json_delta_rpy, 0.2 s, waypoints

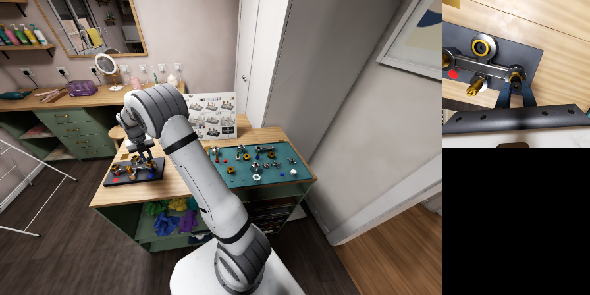R 632 157 107, -1 -1 -100, -3 -100 1, 20. Base. Head -31 43. Camera -5 107 657, 63 -38 -68, -51 -86 0

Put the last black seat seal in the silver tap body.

{"arm": {"position": {"x": 0.5, "y": 0.9, "z": -14.6}, "rotation": {"roll": 0.0, "pitch": 0.1, "yaw": 0.0}, "grip": 0.09}, "base": {"forward": -0.1, "left": 0.0, "turn_left": 0.0}, "head": {"pan": 0.1, "tilt": 0.0}}
